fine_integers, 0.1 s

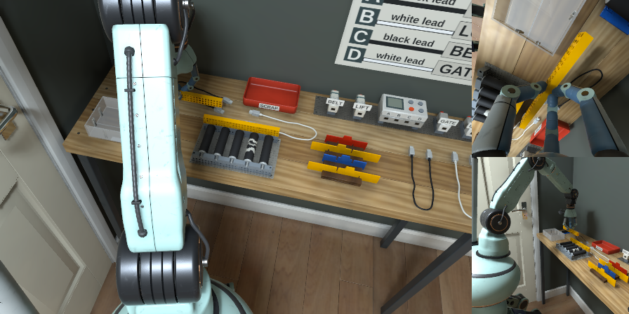R 497 -34 896, 0 1 -100, 95 -32 0, 6, tips 0 -14 145, 5 8 142, -5 8 142. Base. Camera -276 -68 1612, 60 -10 -80, -12 -99 3
49740,-3419,89634,-25505,-18225,-73,588,0,-1440,14498,496,768,14194,-543,754,14214,0,0,0

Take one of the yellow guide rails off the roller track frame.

52855,-1582,87114,-25516,-18231,-216,3040,0,1732,12214,-2293,-1342,11300,2255,-1353,11316,-14,-2,0
